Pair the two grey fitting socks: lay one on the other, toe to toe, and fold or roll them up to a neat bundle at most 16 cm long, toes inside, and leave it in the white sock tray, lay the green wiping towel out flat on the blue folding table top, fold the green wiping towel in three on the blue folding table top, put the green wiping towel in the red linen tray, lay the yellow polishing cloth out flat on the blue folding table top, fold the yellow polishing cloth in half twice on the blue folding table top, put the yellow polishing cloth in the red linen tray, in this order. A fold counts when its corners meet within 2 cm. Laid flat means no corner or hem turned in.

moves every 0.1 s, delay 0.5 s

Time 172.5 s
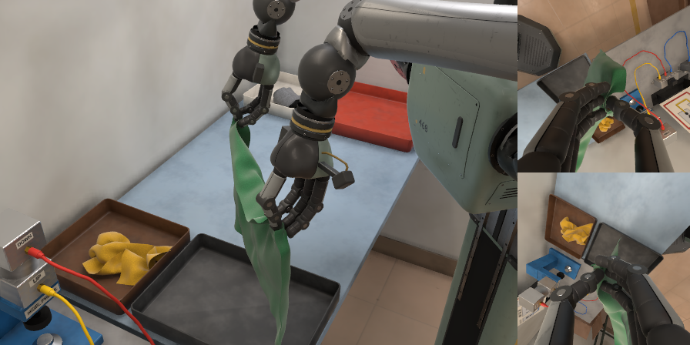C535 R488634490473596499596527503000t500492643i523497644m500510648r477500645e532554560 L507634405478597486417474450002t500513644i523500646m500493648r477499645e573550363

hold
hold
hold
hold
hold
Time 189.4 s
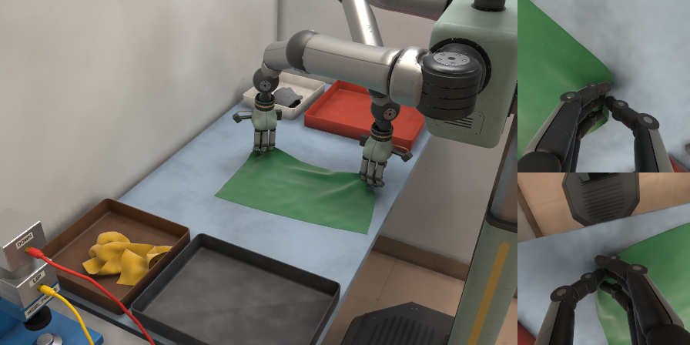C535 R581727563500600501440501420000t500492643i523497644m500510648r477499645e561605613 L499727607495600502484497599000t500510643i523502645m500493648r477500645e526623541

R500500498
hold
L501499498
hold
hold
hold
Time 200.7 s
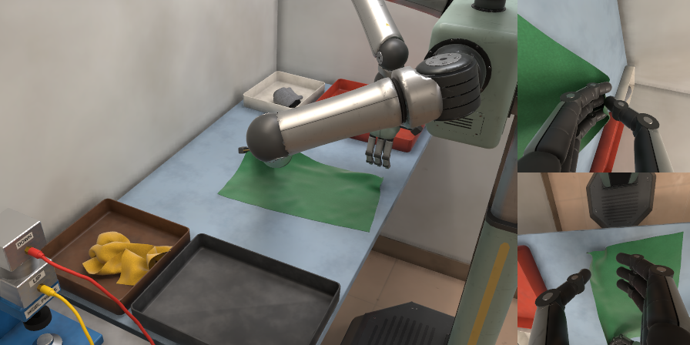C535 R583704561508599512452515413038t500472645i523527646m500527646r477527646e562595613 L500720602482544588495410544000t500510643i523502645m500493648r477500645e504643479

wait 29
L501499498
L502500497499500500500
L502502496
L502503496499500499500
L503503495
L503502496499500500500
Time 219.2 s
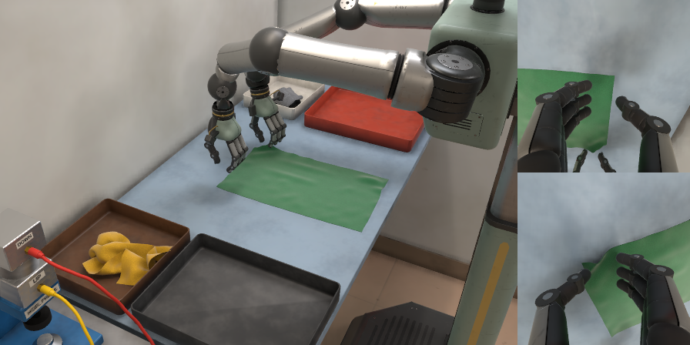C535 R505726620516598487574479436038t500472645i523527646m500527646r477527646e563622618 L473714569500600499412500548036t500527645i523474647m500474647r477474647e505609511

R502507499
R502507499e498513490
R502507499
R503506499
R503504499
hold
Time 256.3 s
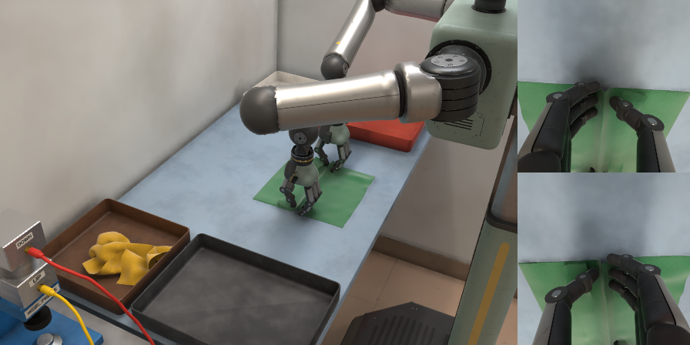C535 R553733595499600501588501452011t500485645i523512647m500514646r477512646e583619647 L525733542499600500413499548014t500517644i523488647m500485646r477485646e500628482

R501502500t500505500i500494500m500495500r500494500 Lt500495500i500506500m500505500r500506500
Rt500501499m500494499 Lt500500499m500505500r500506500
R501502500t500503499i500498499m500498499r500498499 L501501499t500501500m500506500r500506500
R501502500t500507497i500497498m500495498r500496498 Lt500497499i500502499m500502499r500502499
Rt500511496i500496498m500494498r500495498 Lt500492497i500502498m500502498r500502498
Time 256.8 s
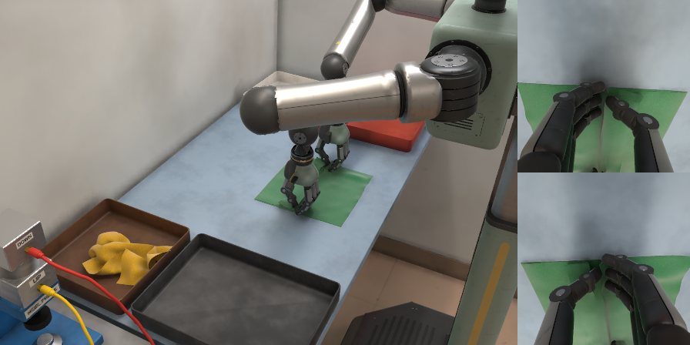C535 R553733595500600501588501452002t500489645i523505647m500509647r477505647e583619647 L525733542499600500413499548003t500511645i523494647m500490647r477492647e500628482

R501501500 Lt500489496i500503498m500503498r500503497
Rr500496498 Lr500503498
L501501499
hold
hold
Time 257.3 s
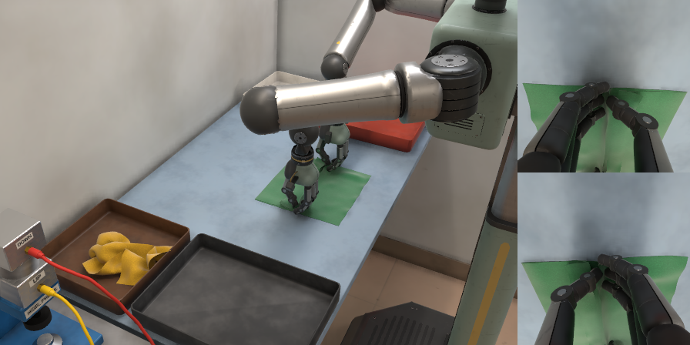C535 R553733595500600501588501452001t500490645i523500646m500508647r477502647e583619647 L525732542499600500413499549001t500511645i523500646m500493647r477497647e500628482

hold
Rt500513495i500497499m500491497r500495498 Lt500488495i500504498m500507497r500504498
Rt500513493i500497498r500495497 Lr500505498
hold
Lt500488495
Rt500513494r500495498
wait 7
R501500500
L501500499
R501499500
L501499499
R501498500
L501498499
R501498500
R501497499 L501497500
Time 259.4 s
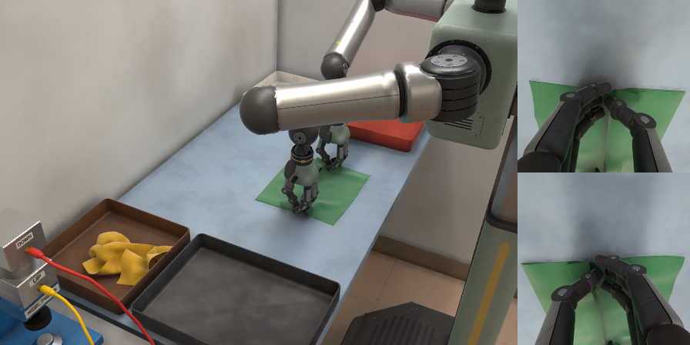C535 R553732595500600501588501452001t500490645i523496644m500509648r477500646e584619647 L525732542499600500413499549000t500509645i523502645m500491647r477498646e500628482

R500495499 L501495500
R501494500 L501494499
R501494500 L501493499
R501494500 L501493500
R501494499 L500494500
R502494500 L500494500
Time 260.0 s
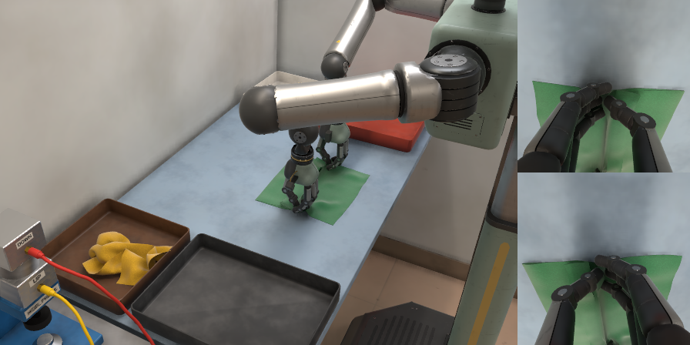C535 R553731595500600501588501452001t500491645i523496644m500509648r477500646e584618647 L525731542499600500413499549000t500509645i523502645m500490647r477498646e500627482

R502494500 L501494500
R501495500 L501495499
hold
hold
hold
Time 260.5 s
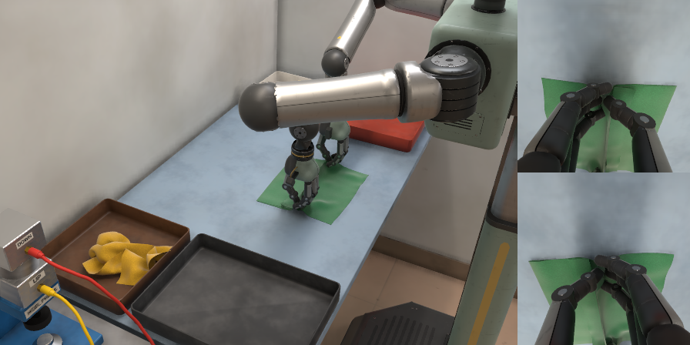C535 R553728595500600501588501452001t500491645i523496644m500509648r477500646e584616648 L525728542499600500413499549000t500508645i523503645m500490647r477498646e500625482

R500494500 L500495500
R499488501 L499489501
R498482501 L498482501
R497478502 L496478502500499500500e499479502
R496476503 L495476502e498473504
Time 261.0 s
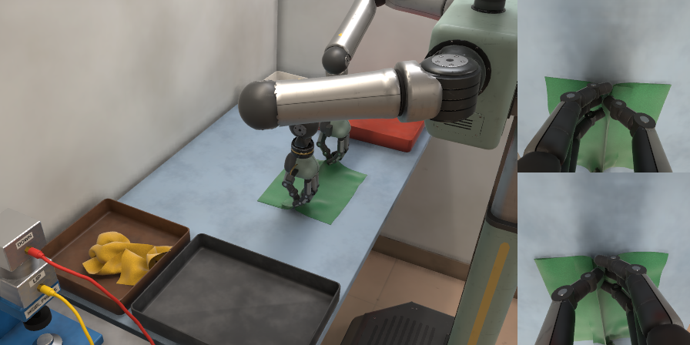C535 R553727595500600501588501452001t500491645i523496644m500509648r477500646e584616648 L525727542499600500413500549000t500508645i523503645m500490647r477498646e500624482

R495476503 L494476502
R495477503500500500500 L495477502
R493475504m500490496 L494475503e501477501
R493477504 L493476503e502471503
R493477504 L493476504
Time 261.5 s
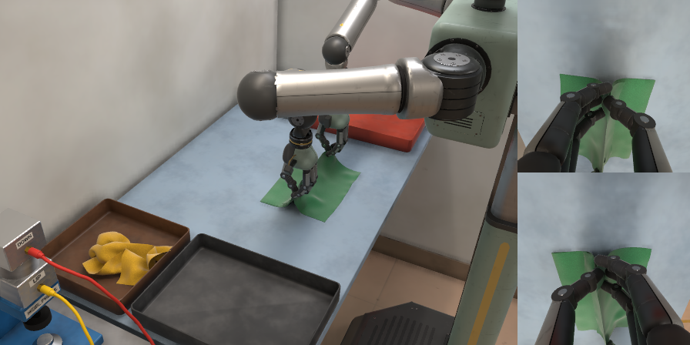C535 R551717596500600501588501452001t500491645i523496644m500509648r477500646e586609649 L523717543499600500412499548000t500508645i523503645m500490647r477498646e499616482

R492477504 L493477504
R492478504 L492477504e503480501
R492478504 L492477504e505474503
R493477504e504483498 L492476504
R494476505e504478496 L493476504
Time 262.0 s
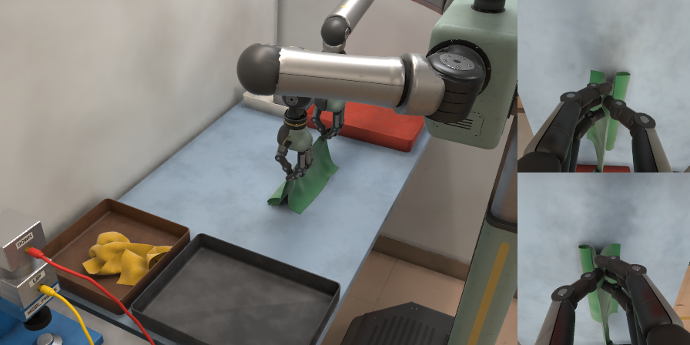C535 R547705598499600501588501452001t500491645i523496644m500509648r477500646e588601650 L519705545499600500412500548000t500508645i523503645m500490647r477498646e500604481

R493475504e504475494 L493476503e504484500
R492476504 L493476502e506479501
R493477503500500500500 L494476503e507477502
R494476503 L494476504
R495475503e504485496 L495477504
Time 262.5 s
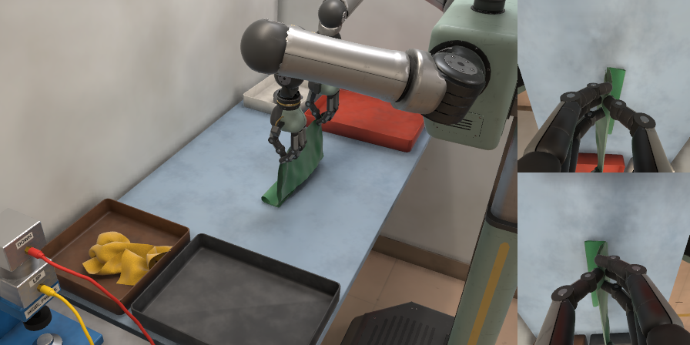C535 R543693601499600501588501452001t500491645i523496644m500509648r477500646e590592649 L514692547499600500412500548000t500508645i523503645m500490647r477498646e502593481

R495476503e504480493 L495477503500500499500e506486501
R494476502e504477491 L495476502e508480502
R495476502 L495475502e510478503
R496476503 L495475502
R495475504 L495476503
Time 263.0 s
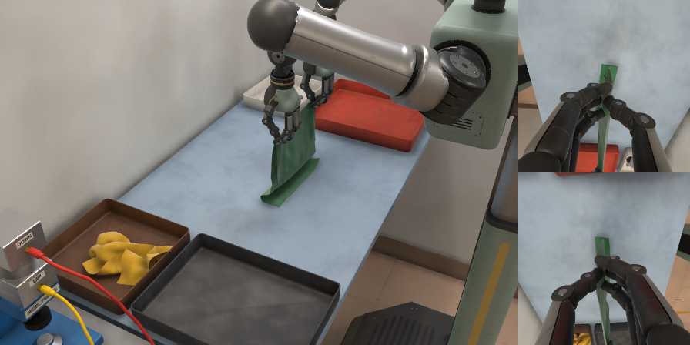C535 R539680603499600501588501452001t500491645i523496644m500509648r477500646e592583647 L510680549499600500412500548000t500508645i523503645m500490647r477498646e505583481

R495475504e505482491 L495476503
R496476503e506477488 L495476502e511482504
R498477502 L496477502e514478505
R499480502 L497480501
R499486502 L499485501
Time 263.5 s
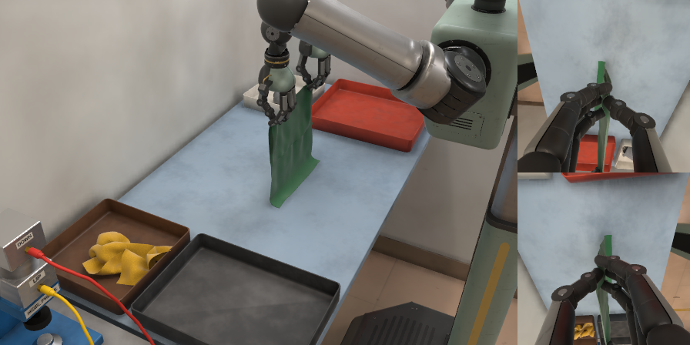C535 R535667605499600501588501452001t500491645i523496644m500509648r477500646e595573643 L507667551500600500412500548000t500508645i523503645m500490647r477498646e510573480

R499493501 L499492500
R500498500500500500500
hold
hold
R502499500 L502499499
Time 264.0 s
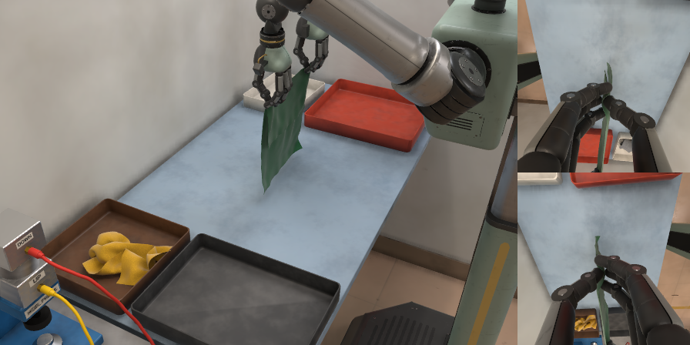C535 R534656606499600501588501452001t500491645i523496644m500509648r477500646e598565639 L505656552500600500412500548000t500508645i523503645m500490647r477498646e515565481

hold
hold
hold
hold
hold
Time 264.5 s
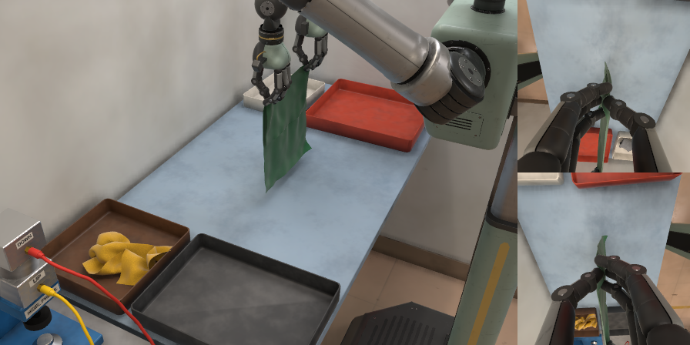C535 R533655606499600501588501452001t500491645i523496644m500509648r477500646e598565639 L505655552500600500412500548000t500508645i523503645m500490647r477498646e515565481

hold
hold
hold
hold
hold
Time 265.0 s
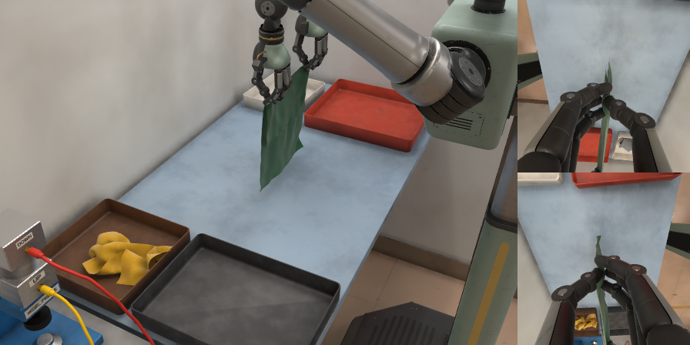C535 R533655606499600501588501452001t500491645i523496644m500509648r477500646e598565639 L505655552500600500412500548000t500508645i523503645m500490647r477498646e515565481

hold
hold
hold
hold
hold
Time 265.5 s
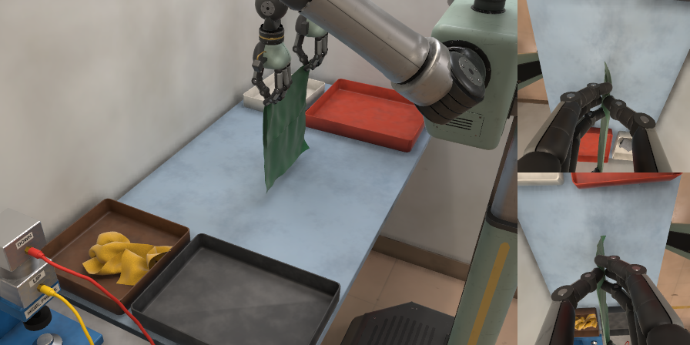C535 R533655606499600501588501452001t500491645i523496644m500509648r477500646e598565639 L505655552500600500412500548000t500508645i523503645m500490647r477498646e515565481

hold
hold
hold
hold
hold
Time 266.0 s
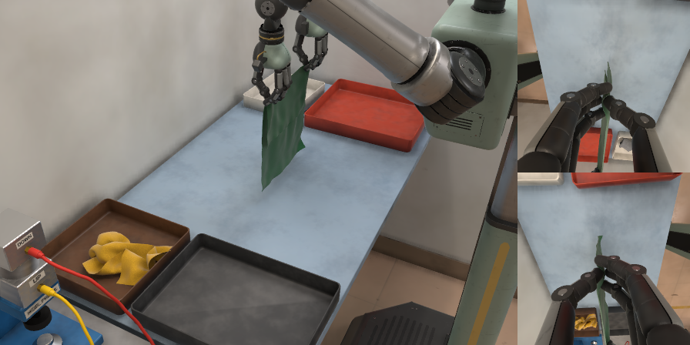C535 R533655606499600501588501452001t500491645i523496644m500509648r477500646e598565639 L505655552500600500412500548000t500508645i523503645m500490647r477498646e515565481

hold
hold
hold
hold
hold
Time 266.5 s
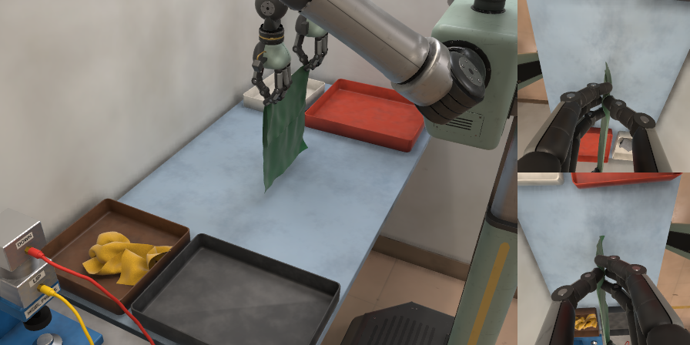C535 R533655606499600501588501452001t500491645i523496644m500509648r477500646e598565639 L505655552500600500412500548000t500508645i523503645m500490647r477498646e515565481

hold
hold
hold
hold
R503500498 L503500499
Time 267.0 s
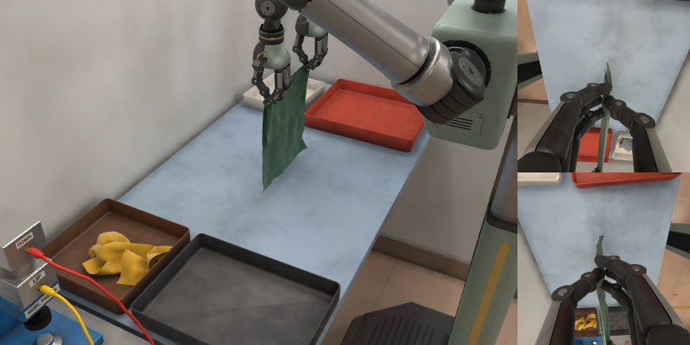C535 R533655606499600501588501452001t500491645i523496644m500509648r477500646e598565639 L505655552500600500412500548000t500508645i523503645m500490647r477498646e515565481

R505502497 L506501498500500501500
R508504495 L509502496
R510505494 L510503495499500501500
R511505494 L511505494
R509506494 L510507495
R504508497 L505509498
R499510500 L499510501
R496510502 L496510502
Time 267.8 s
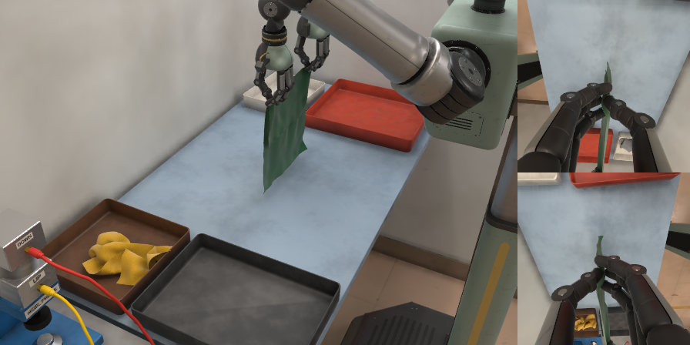C535 R535657605499600501588501452001t500491645i523496644m500509648r477500646e599566640 L507656551499600500412500548000t500508645i523503645m500490647r477498646e515565480

R494509503e494503498 L494509503
R494508504 L494509503
R494508504 L494508502
R494508503 L493507503
R494507503 L493508503
